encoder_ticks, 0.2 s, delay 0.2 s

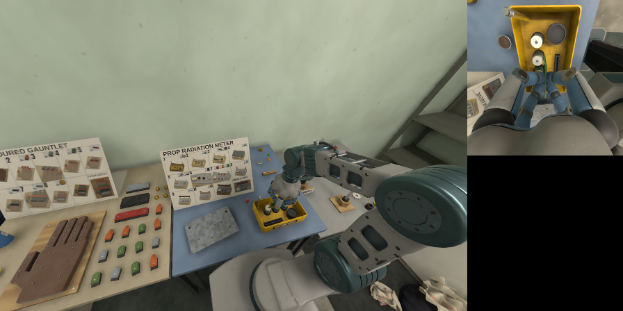R joints 91 -93 -6 132 -5 54 -130, 318 -139 126, 1 5 -100, -72 70 3, 4, tips 0 -11 157, 12 0 157, 0 12 156, -11 0 156. Torso joints 592. Base. Camera 20 142 725, 71 -19 -68, -25 -97 0
3088,986,1977,3544,1996,2665,566,4,0,-11,157,12,0,157,0,12,156,-11,0,156,592,0,0,2048

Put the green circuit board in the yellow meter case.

3105,933,1947,3645,1979,2593,607,0,0,0,151,-5,-1,147,1,-3,147,2,-1,149,592,0,0,2048
